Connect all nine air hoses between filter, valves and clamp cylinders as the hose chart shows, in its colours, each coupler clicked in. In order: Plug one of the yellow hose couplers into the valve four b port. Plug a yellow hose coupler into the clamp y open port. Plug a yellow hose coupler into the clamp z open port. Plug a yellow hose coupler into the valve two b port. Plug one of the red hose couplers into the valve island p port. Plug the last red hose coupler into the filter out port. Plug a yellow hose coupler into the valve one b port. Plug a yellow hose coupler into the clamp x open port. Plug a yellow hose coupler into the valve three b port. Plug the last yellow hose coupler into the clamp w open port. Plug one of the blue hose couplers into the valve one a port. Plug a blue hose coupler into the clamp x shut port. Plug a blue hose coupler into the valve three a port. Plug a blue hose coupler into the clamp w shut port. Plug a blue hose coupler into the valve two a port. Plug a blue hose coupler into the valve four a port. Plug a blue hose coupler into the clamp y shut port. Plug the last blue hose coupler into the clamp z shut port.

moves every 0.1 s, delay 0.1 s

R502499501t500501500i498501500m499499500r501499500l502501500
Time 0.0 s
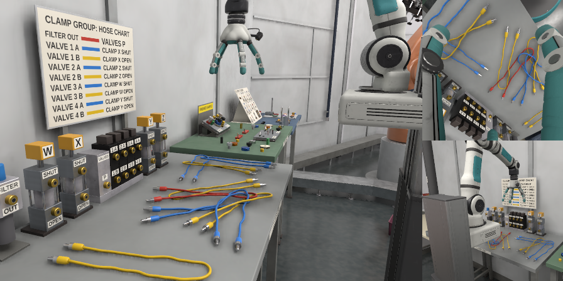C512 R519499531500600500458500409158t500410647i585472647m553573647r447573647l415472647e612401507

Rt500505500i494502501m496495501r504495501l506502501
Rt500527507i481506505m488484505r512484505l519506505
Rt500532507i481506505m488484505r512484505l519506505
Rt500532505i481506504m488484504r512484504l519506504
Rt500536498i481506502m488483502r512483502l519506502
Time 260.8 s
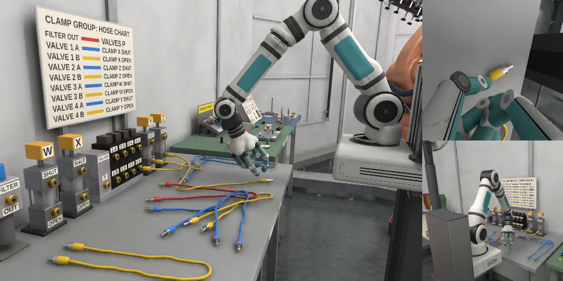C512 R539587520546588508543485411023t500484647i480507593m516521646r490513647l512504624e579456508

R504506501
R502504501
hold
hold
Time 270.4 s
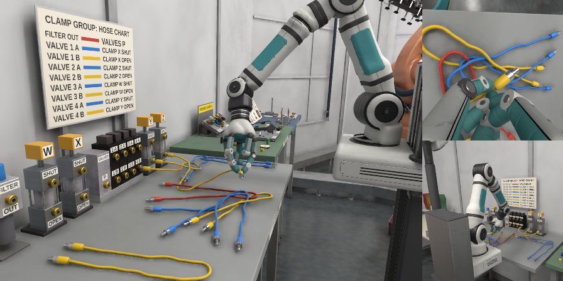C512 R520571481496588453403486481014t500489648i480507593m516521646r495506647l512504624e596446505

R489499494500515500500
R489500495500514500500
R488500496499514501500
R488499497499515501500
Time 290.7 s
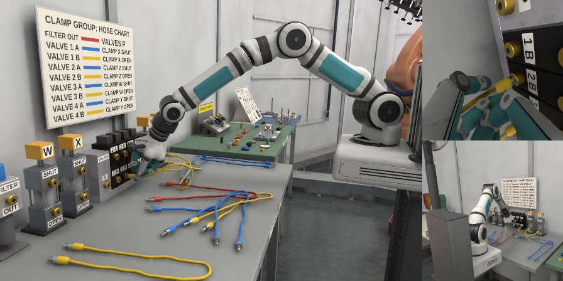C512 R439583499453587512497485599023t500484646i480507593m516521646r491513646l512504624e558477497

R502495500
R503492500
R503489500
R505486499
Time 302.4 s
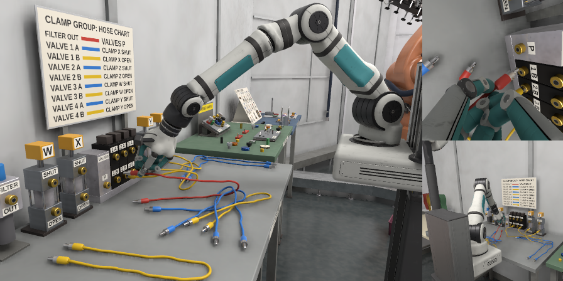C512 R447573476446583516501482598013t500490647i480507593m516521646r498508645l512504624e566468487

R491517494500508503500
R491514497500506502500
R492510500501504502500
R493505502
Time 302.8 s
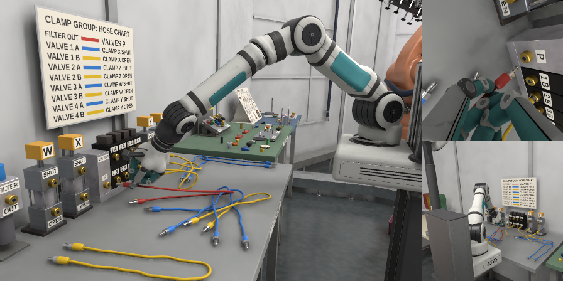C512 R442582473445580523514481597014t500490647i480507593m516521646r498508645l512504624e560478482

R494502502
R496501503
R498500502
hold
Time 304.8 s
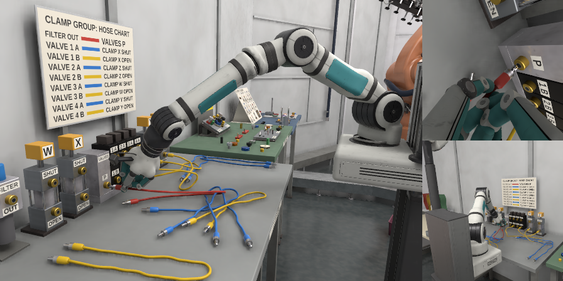C512 R437583474447580528522481596014t500490647i480507593m516521646r498508645l512504624e556483481

R499498503
R499498503
R499498502
R498498502
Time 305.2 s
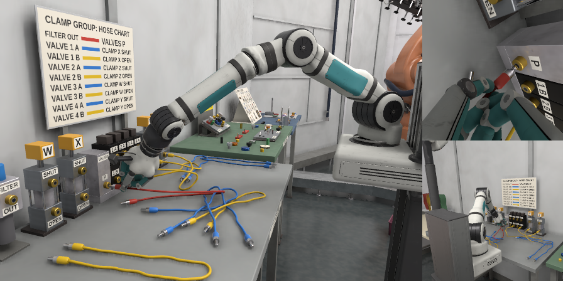C512 R436583475447580528522481596014t500490647i480507593m516521646r498508645l512504624e556484482

R497498502
R496498502
R496498502
R496499503t500506496
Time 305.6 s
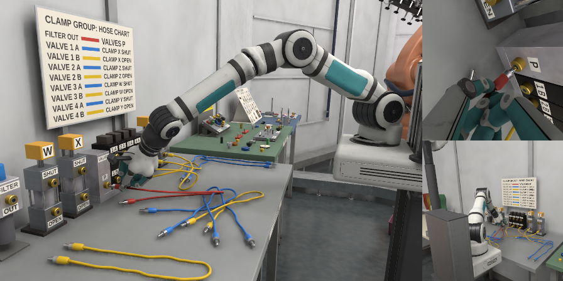C512 R435583475447580528522481596013t500490647i480507593m516521646r498508645l512504624e555485482

R495499503t500512492
R494499503t500514491
R494499503t500517489r499494498
R494499504t500520487r499490497
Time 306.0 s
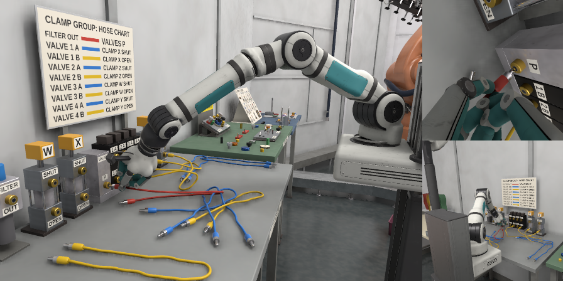C512 R435583475447580528522481596013t500491646i480507593m516521646r498508645l512504624e555486481

Rt500522485r499486495
Rt500521486r497484495
Rt500519488r496484495
Rt500517489r496483495
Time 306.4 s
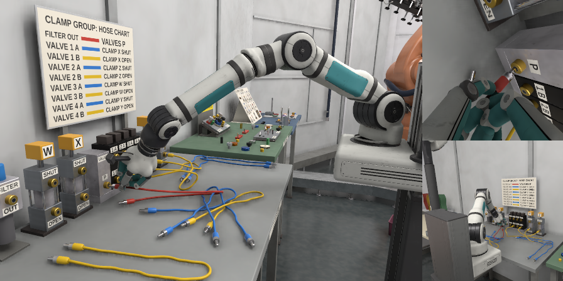C512 R435583475447580528522481596012t500492646i480507593m516521646r498508645l512504624e555486481

hold
R495499503
R497499503
R498498503t500504496r499496497
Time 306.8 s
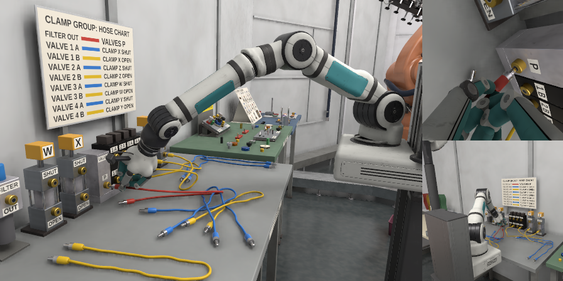C512 R435583475447580528522481596012t500492647i480507593m516521646r498507646l512504624e555485481

R499498502t500502497r498494496
R501499501t500501497r496493496
R502499500t500507495r498494497
R504498500t500508495r499496499
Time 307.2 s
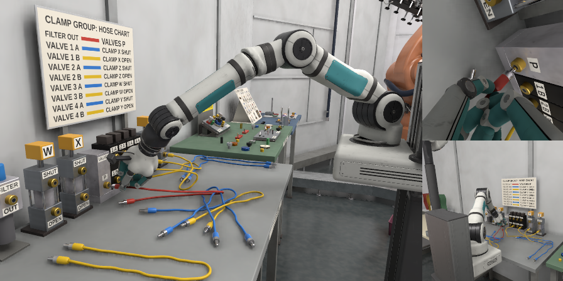C512 R435583475447580528522481596013t500490646i480507593m516521646r497506644l512504624e556484482

R505497499t500508496
Rt500507497r500497499
Rt500506498
Rt500505498r500496499
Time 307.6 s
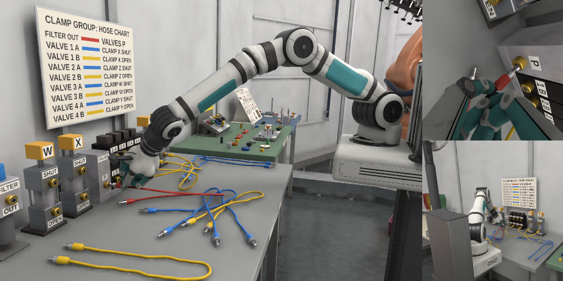C512 R436583475447580528522481596013t500491646i480507593m516521646r498508645l512504624e556483481

Rt500504498
Rt500503498
Rt500504498
hold
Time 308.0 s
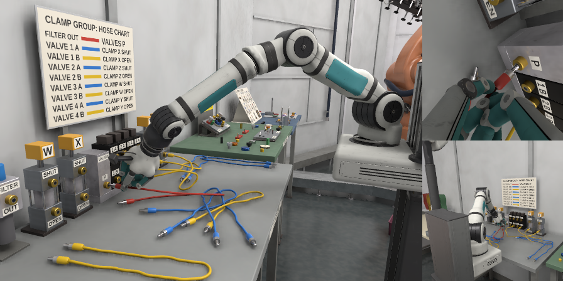C512 R436583475447580528522481596013t500491647i480507593m516521646r498508646l512504624e556483481

hold
hold
hold
hold
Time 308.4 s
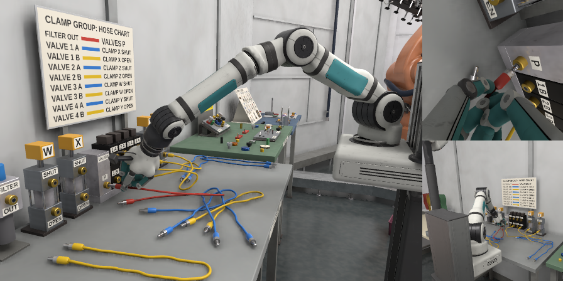C512 R436583475447580528522481596014t500491647i480507593m516521646r498509646l512504624e556483481

hold
hold
hold
hold
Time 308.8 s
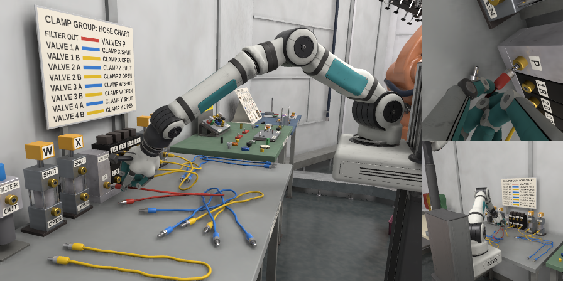C512 R436583475447580528522481596014t500491647i480507593m516521646r498509646l512504624e556483481

hold
hold
hold
hold
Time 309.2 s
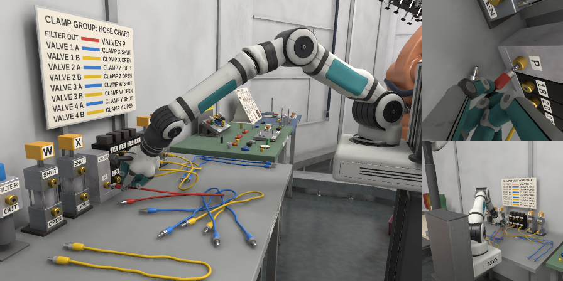C512 R436583475447580528522481596014t500491647i480507593m516521646r498509646l512504624e556483481

hold
hold
hold
hold
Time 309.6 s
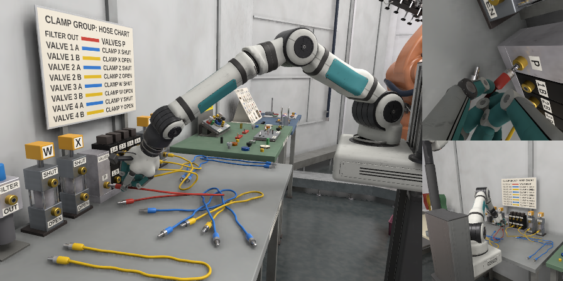C512 R436583475447580528522481596014t500491647i480507593m516521646r498509646l512504624e556483481

hold
hold
hold
hold
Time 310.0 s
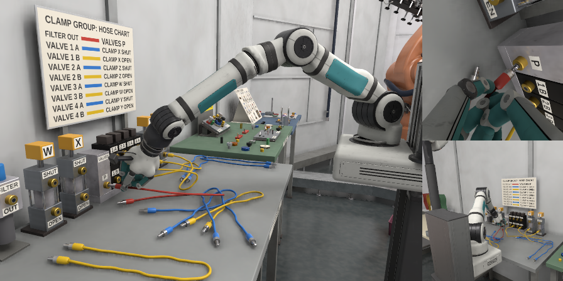C512 R436583475447580528522481596014t500491647i480507593m516521646r498509646l512504624e556483481

hold
hold
hold
hold
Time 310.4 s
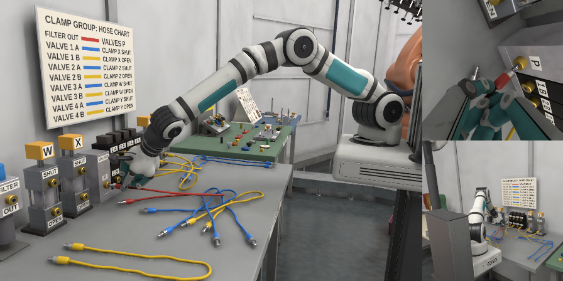C512 R436583475447580528522481596014t500491647i480507593m516521646r498509646l512504624e556483481

hold
hold
hold
hold
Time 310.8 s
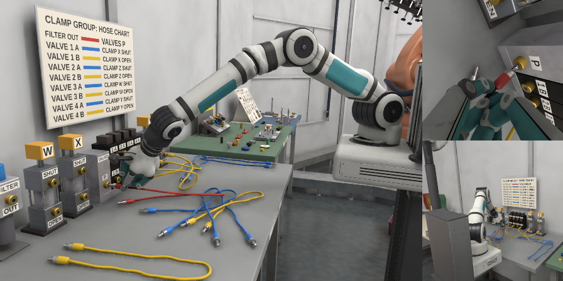C512 R436583475447580528522481596014t500491647i480507593m516521646r498509646l512504624e556483481

hold
hold
hold
hold
